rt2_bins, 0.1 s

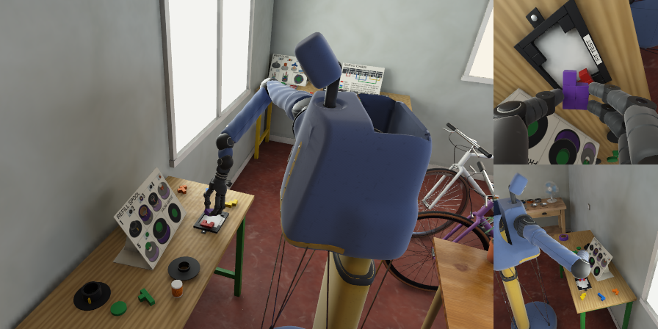R 492 -337 94, 24 22 -95, -65 76 1, 35, tips 0 -29 176, 15 28 178, -15 29 178. Base. Camera 271 1143 1230, 3 -86 -50, -100 -6 5

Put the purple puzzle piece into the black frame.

0 128 121 127 126 138 103 220 128 128 128 128 128 128 128 128 128 128 128 128
